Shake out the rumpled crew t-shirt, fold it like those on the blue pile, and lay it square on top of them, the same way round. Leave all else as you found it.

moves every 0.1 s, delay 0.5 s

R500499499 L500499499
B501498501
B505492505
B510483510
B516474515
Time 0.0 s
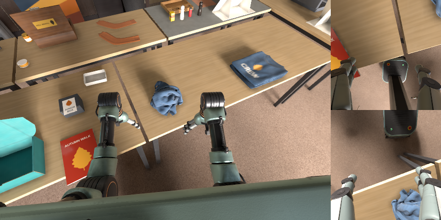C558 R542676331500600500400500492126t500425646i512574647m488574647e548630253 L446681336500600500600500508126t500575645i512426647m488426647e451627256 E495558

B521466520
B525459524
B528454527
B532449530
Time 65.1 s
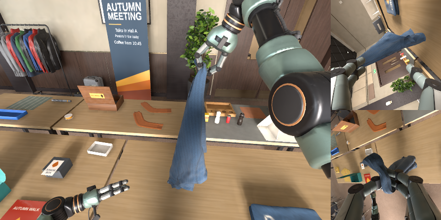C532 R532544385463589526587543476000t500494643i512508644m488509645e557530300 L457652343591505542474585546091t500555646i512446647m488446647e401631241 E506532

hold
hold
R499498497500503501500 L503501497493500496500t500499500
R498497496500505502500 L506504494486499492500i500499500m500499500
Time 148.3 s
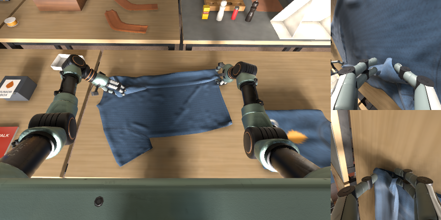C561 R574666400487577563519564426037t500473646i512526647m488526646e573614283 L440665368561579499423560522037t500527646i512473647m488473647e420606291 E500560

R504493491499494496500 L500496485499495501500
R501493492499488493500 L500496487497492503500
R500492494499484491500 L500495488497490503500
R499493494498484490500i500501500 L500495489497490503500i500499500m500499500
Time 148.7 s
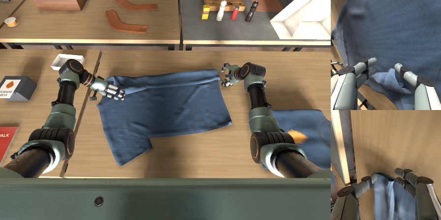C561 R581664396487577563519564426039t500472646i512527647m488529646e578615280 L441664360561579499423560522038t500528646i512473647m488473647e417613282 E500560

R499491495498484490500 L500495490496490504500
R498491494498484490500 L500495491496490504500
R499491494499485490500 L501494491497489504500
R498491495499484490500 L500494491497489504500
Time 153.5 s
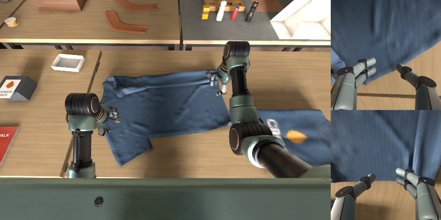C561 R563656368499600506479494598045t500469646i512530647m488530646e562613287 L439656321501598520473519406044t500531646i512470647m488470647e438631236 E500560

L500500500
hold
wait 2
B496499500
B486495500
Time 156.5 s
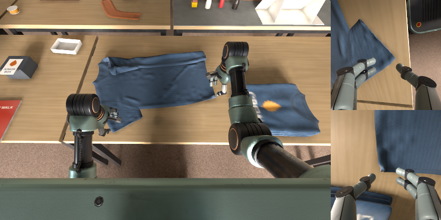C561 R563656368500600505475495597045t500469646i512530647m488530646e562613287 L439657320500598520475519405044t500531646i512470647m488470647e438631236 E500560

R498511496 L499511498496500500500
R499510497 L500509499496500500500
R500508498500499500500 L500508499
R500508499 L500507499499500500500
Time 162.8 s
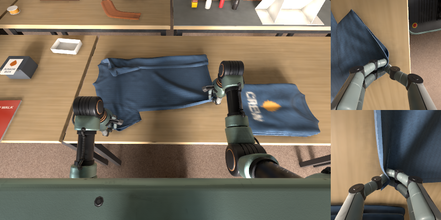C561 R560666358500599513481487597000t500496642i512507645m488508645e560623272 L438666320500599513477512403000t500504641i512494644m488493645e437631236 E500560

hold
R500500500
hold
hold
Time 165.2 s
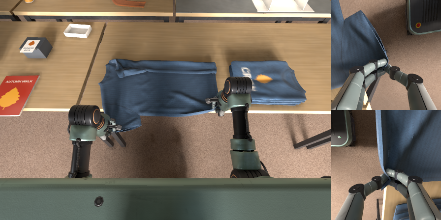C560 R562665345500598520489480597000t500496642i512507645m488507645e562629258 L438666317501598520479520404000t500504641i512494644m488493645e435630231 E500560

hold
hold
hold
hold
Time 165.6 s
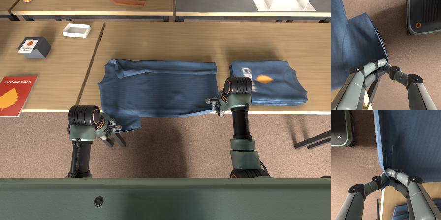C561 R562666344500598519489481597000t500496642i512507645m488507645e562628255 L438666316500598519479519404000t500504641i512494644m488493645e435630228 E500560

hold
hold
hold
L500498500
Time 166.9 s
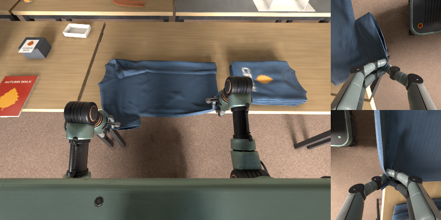C561 R562665344500598519489481597000t500496642i512507645m488507645e562628256 L438658318501597523481523405000t500504641i512494644m488493645e434630231 E500560

R500494500499502500500 L501482521501498500500t500483490
R500494500499502500500 L501482526500497500500
R500494500499502501500 L501482530500497499500
R500494501498502501500 L501483532500498499500
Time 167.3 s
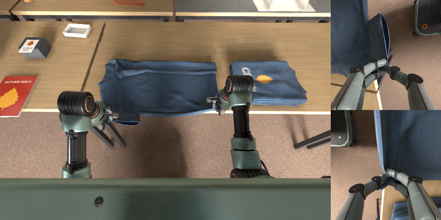C561 R562663344500598519489481597000t500496642i512507645m488507645e562628257 L438650322500596526483526405000t500504641i512494644m488493645e434631238 E500560

R501494501498502500500 L501486533500498499500
R500495500498503500500 L501489533501498499500
R500496499 L501493531501498500500
R500496499499502500500 L502496529500498500500
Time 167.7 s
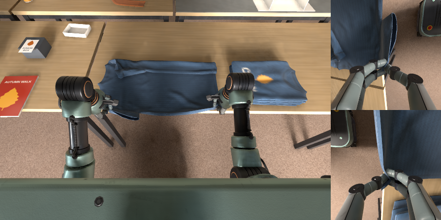C561 R562661344500598518491482598000t500496642i512507645m488507645e562628258 L438642333500596529487528405000t500504641i512494644m488493645e436630250 E500560

R501496499499502500500 L502498528
L501501527499499500500
R500498499498501500500 L501503527499499500500
R500498499 L501505527500499499500
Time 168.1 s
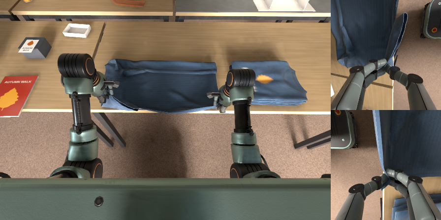C561 R562659345500599516493484599000t500496642i512507645m488507645e562627260 L439636345500596528491528404000t500504641i512494644m488493645e437626265 E500560

R501498499499501501500 L501507525500499499500
R501498499499502501500 L501509525499499500500
R501497499499502500500 L501511525499499500500
R500498500499501500500 L501514525
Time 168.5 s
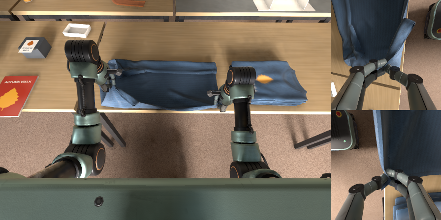C561 R562658345500599514497486599000t500496642i512507645m488507645e562627261 L439635358500596528493528404000t500504641i512494644m488493645e439621276 E500560

R500498499499501500500 L501515523500499500500t500483490
R500499499499501500500 L501510513
hold
L500499499
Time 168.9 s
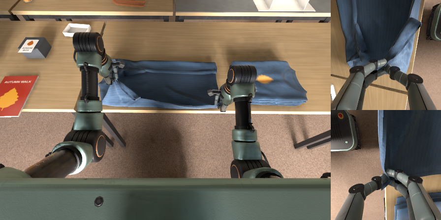C561 R563658345500599512498488599000t500496642i512507645m488507645e563626263 L440638370500597526495526403000t500504641i512494644m488493645e440616284 E500560

hold
hold
B503500500
B513500500
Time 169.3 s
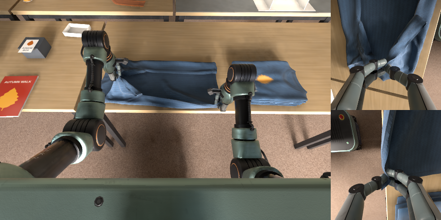C561 R563657345500599510500490599000t500496642i512507645m488507645e563626263 L440645380500597524496524403000t500504641i512494644m488493645e440611289 E500560

B528500500
B540500500
B550500500
B553500500
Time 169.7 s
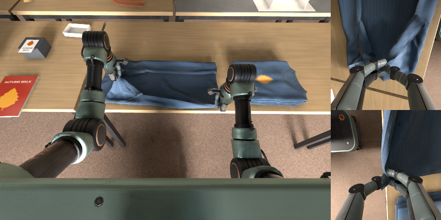C561 R563657345500599510500490599000t500496642i512507645m488507645e563626264 L440645380500597524496524403000t500504641i512494644m488493645e440611290 E500560

B552499499
B544499499
B534500500
B520500500
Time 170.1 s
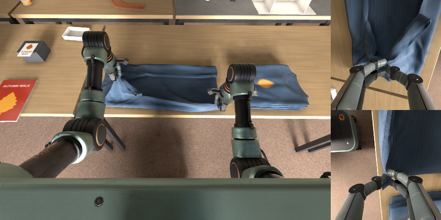C560 R563657346500599511500489599000t500496642i512507645m488507645e563626266 L440645382500597525496525403000t500504641i512494644m488493645e440611292 E500560

hold
hold
hold
Lt500483490
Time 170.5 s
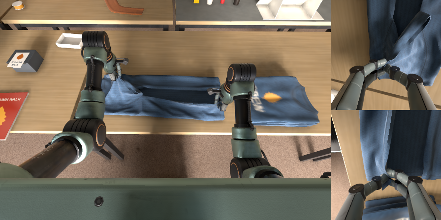C561 R563658344500600510500490600000t500496642i512507645m488507645e563626262 L440646380500597524496524403000t500503641i512494644m488493645e440611288 E500560

hold
hold
hold
hold
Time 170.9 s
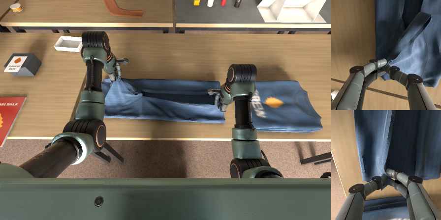C561 R563657344500599510500490599000t500496642i512507645m488507645e563626263 L440645379500597524496524403000t500503641i512494644m488493645e440611288 E500560

hold
Li500515493
hold
hold
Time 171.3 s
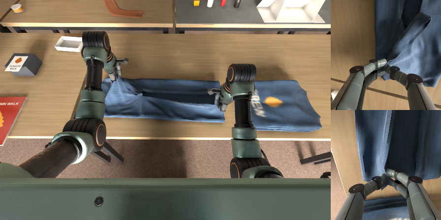C561 R563658345500600510500490600000t500496642i512507645m488507645e563626263 L440645380500597524496524403000t500503641i512494644m488493645e440611289 E500560

hold
hold
hold
hold
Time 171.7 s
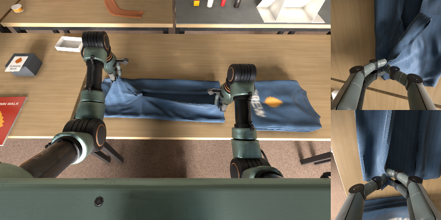C561 R563657345500599510500490599000t500496642i512507645m488507645e563626264 L440645380500597525496524403000t500503641i512494644m488493645e440611290 E500560

hold
hold
hold
hold
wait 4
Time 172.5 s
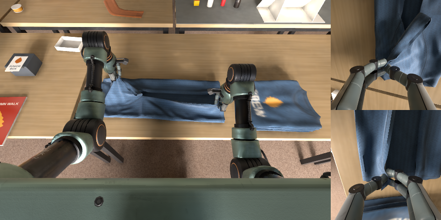C561 R563657345500599510500490599000t500496642i512507645m488507645e563626264 L440645380500597524496524403000t500503641i512494644m488493645e440611289 E500560

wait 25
R500502500499500500500 L500505499499500500500
R500506501497500500500 L500511499
R501508501496500500500 L500513500498500500500
R501507501497500500500 L500513500498500500500
R501507501497500500500 L500512500498500500500
R501507501497500500500 L500513499
R501507501497500500500 L500513499499500500500
R500507501497500500500 L500514499498500500500
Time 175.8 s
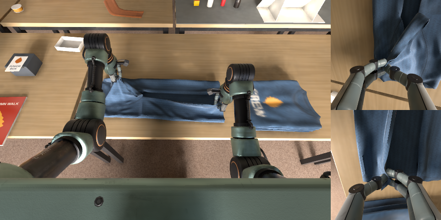C561 R563659345500600508500492600000t500496642i512507645m488507645e563626265 L440648380500597523496523403000t500503642i512494644m488493645e440611290 E500560

R500507501497500500500 L500513499498500500500
R501507501497500500500 L500513499498500500500
R501507501497500500500 L500513499498500500500
R501507501497500500500 L500512500
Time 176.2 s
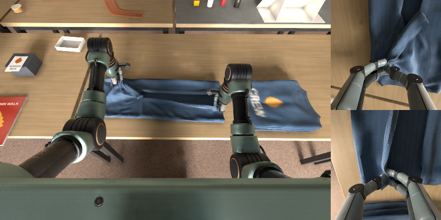C561 R563663346500600502500498600000t500496642i512507645m488507645e563625267 L440654381500598520496520402000t500503642i512494644m488493645e440611290 E500560

L500507500499499500500
R500501499
hold
hold
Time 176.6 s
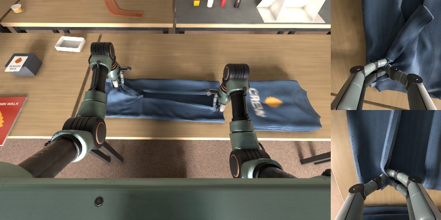C561 R564666346500600497500503600000t500496642i512507645m488507645e563624269 L440661380500599517496517402000t500503642i512494644m488493645e440610291 E500560

hold
Lt500482490
hold
Lm500518491
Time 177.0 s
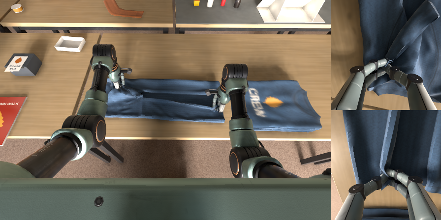C561 R564668347500600495500505600000t500496642i512507645m488507645e563623271 L440663381500599516497516401000t500503642i512494644m488493645e440609292 E500560

hold
Lt500482489i500516492
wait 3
L500499501
R500499500 L500499504
L500498505
R500499501 L500498505
L500498505
R500499501 L500499505
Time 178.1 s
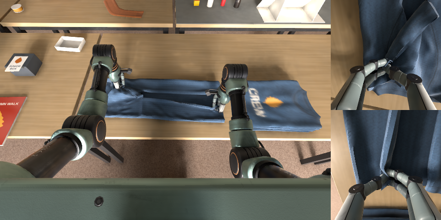C561 R564668347500600495500505600000t500496642i512507645m488507645e563623271 L440663381500599516497516401000t500503642i512494645m488492645e440609292 E500560

R500499502t500512493i500489495m500489495 L500499505t500489494i500510495m500513494
R500499503t500499500i500500499m500500499 L500498505t500502500i500500499m500502499
R500498504t500486503i500510502m500510502 L500498505t500515503i500489502m500490501
R500498505t500488504i500508502m500508502 L500497506t500512504i500492502m500493501
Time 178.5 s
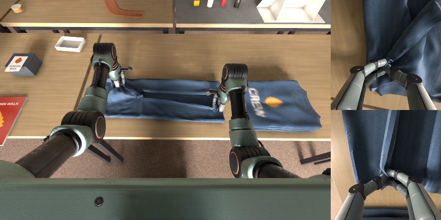C561 R564668347500600495500505600000t500496642i512507645m488507645e563623271 L440663383500599516497516401000t500503642i512494645m488493645e440607294 E500560

R500497506t500480503i500516502m500516502 L500497505t500520503i500484502m500484501
R500497506t500493501i500505501m500506501 L500497505t500507501i500494501m500495501
R500497506t500490500i500510500m500511500 L500496504t500511500i500489500m500489500
R500497505t500498500i500503500m500503500 L500496503t500503500i500497500m500497500
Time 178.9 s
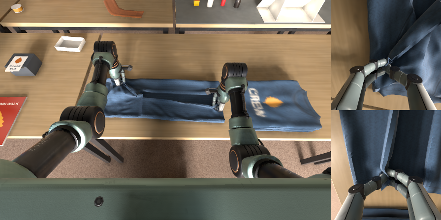C561 R564668349500600495500505600000t500494642i512508645m488508645e563622272 L440663386500599516497516401000t500504642i512493645m488492646e440604296 E500560

R500495504502500500500t500492500i500509500m500508500 L500494502501500500500t500509500i500491500m500491500
R500492504504500500500t500497500i500504500m500503500 L500493501502500500500t500503500i500496500m500496500
R500490502505500500500t500494500i500506500m500506500 L501491500503500500500t500506500i500493500m500494500
R500487502506500500500t500497500i500503500m500503500 L502488500503501500500t500503500i500496500
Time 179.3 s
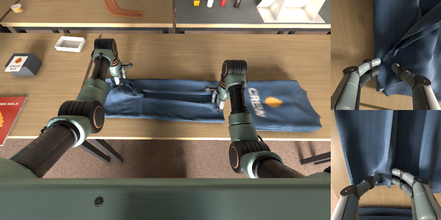C561 R564667351500600495500505600026t500477646i512521647m488521647e562621275 L440663388500599516497516401024t500522646i512480647m488480647e440601299 E500560

R500484502506500500500t500497500i500503500m500504500 L503485500t500504500i500496500m500496500
R500482501505500500500t500497500i500503500m500503500 L503484500502500500500i500497500m500497500
R500480501505500500500 L504483500503499500500t500502500
R500478501506500500500t500498500i500502500m500502500 L504482500503500500500t500502500i500498500m500498500
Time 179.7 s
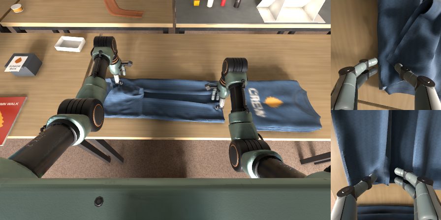C561 R564665354500600499500501600039t500471646i512528647m488527647e562620276 L440661390500599517497517402039t500529646i512473647m488473647e440600300 E500560

R500476501506500500500 L504479500502500500500
R500477500505500500500 L504479499502500500500
R500484500 L503486499
hold
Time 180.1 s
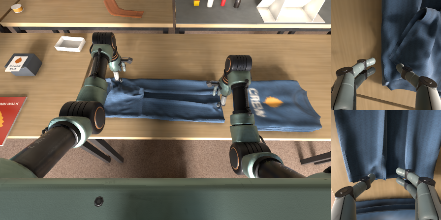C561 R564660355500600506500494600046t500468646i512531647m488531647e563621274 L442655391500598520496520402046t500532646i512469647m488469647e441601299 E500560

hold
hold
hold
hold
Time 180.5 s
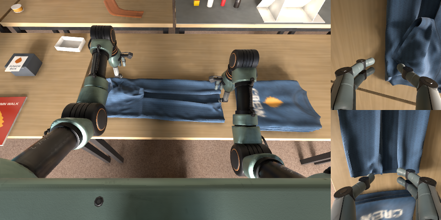C561 R564649356500599515500485599049t500466646i512532647m488533647e563622273 L444647391500597524496524403049t500534646i512467647m488467647e442602298 E500560

L500498498
hold
hold
hold
R496499503500506502500 L503498497501506501500
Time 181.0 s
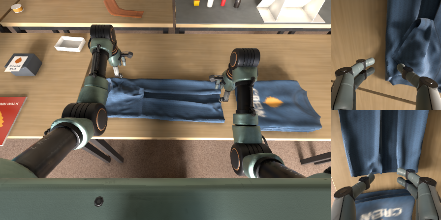C561 R564649356500599515500485599049t500466646i512532647m488533647e563621274 L444646391500597524496524403050t500534646i512467647m488467647e442602298 E500560

R492499508499513503500 L505497495502512501500
R490498510499516504500 L506497493502515502500
R490498509499516504500 L505498493501514502500
R490498509499516504500 L505497494501514502500
R490498508499516503500 L505497494502514502500
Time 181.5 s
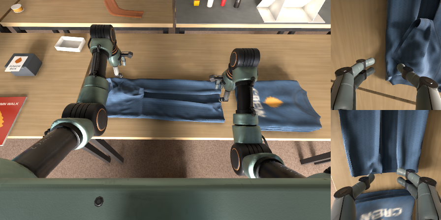C561 R564649356500599515500485599049t500466646i512532647m488533647e563621274 L444646391500597524496524403050t500534646i512467647m488467647e442602298 E500560

R490497509499517503500 L506497493502515502500
R490497508499516504500 L505497493502514502500
R489497508499516504500 L505497493502514502500
R489497507499516504500 L505496493502514502500
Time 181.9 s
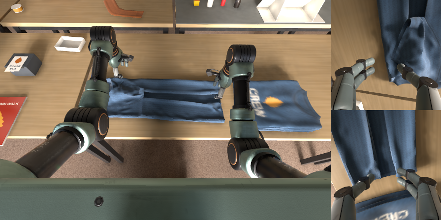C561 R560649360498599513522487597049t500466646i512532647m488533647e561619278 L446646389502596526477526406050t500534646i512467647m488467647e443605295 E500560

R489497508499516504500 L505496493501515502500
R489497508499516504500 L505497493501515502500
R489497507499515503500 L505497493502514502500
R489496507499515503500 L506496492503514503500
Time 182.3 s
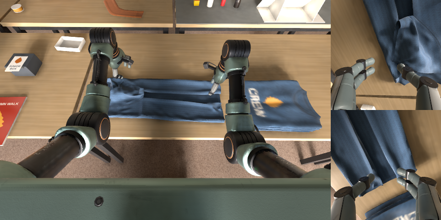C561 R556648364496599512545491589049t500466646i512532647m488533647e558617282 L448645387505596528457527414050t500534646i512467647m488467647e444608293 E500560

R489496507498515503500 L506496492503514503500
R489495507498515503500 L505496493503514502500
R488496507498515503500 L505497492502514502500
R487495507498515503500 L504496492502514503500
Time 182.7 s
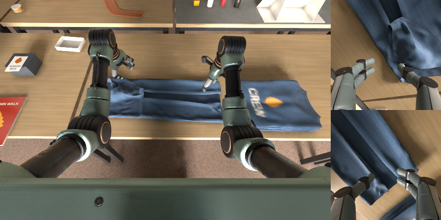C561 R551647368493599512565496576049t500466646i512532647m488533647e556614285 L451644384508595529438528426050t500534646i512467647m488467647e444610291 E500560

R488495506498515503500 L505496492503514503500
R488495505498515503500 L505496492503514502500
R488495505498515503500 L505496491503514502500
R487494505498515503500 L504495492503514503500
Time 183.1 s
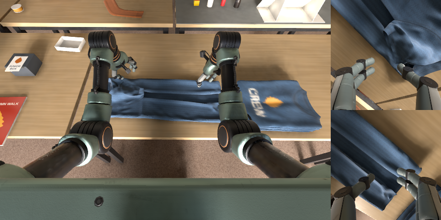C561 R546646371491599510581501559049t500466646i512532647m488533647e553611289 L453642381511594531423528442050t500534646i512467647m488467647e445612288 E500560

R487495505498515502500 L504496491503514503500
R487495505498515502500 L504496491503514503500
R487494505498514502500 L504495491503514503500
R487494505497515502500 L505495491504514503500
